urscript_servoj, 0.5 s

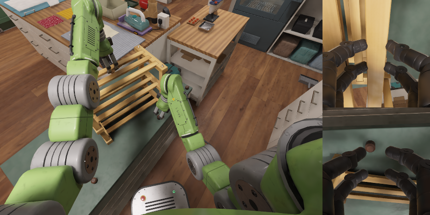R joints -10 -10 51 74 135 136 9, 505 -97 132, 12 11 -99, -67 74 1, 25, tips 18 -21 146, 18 20 146, -18 21 147, -18 -21 147. L joints -6 54 39 18 122 145 -22, 680 130 331, 0 0 -100, 87 49 0, 21, tips 18 19 146, 18 -19 146, -18 -19 146, -18 19 146. Torso joints 770. Base. Camera 104 -13 804, 54 -10 -84, -19 -98 0
servoj([-0.1811, -0.1780, 0.8824, 1.2982, 2.3475, 2.3717, 0.1606]) # right
rq_move(204) # right
set_thumb([0.018, -0.021, 0.146]) # right
set_index([0.018, 0.020, 0.146]) # right
set_middle([-0.018, 0.021, 0.147]) # right
set_ring([-0.018, -0.021, 0.147]) # right
servoj([-0.1131, 0.9508, 0.6861, 0.3100, 2.1360, 2.5233, -0.3786]) # left
rq_move(212) # left
set_thumb([0.018, 0.019, 0.146]) # left
set_index([0.018, -0.019, 0.146]) # left
set_middle([-0.018, -0.019, 0.146]) # left
set_ring([-0.018, 0.019, 0.146]) # left
set_torso([0.770])
set_base([0.000, 0.000, 0.0000])

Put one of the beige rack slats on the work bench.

servoj([-0.1805, -0.1799, 0.8840, 1.2996, 2.3468, 2.3728, 0.1592]) # right
set_thumb([0.018, -0.021, 0.147]) # right
set_ring([-0.018, -0.021, 0.146]) # right
servoj([-0.1134, 0.9941, 0.7061, 0.2627, 2.1087, 2.5586, -0.4055]) # left
rq_move(242) # left
set_thumb([0.018, -0.009, 0.130]) # left
set_index([0.018, 0.020, 0.122]) # left
set_middle([-0.018, 0.021, 0.122]) # left
set_ring([-0.018, -0.021, 0.123]) # left
set_base([0.000, 0.000, -0.0005])
